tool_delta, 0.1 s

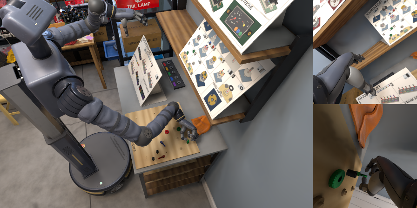R 183 1042 476, -7 55 -83, 100 0 -8, 8, tips 17 31 106, 18 64 107, 6 43 73, -10 40 65, -21 39 59. L -110 591 918, 40 91 9, -89 41 -21, 96, tips 15 12 123, 21 -106 124, 4 -106 125, -13 -107 122, -28 -104 102. Base. Camera 1082, -1 81 58, 100 1 0

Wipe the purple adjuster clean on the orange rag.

R494494476493506496498t500502499i500497499m500500499r500500499l500500499 L500500500 B500500500
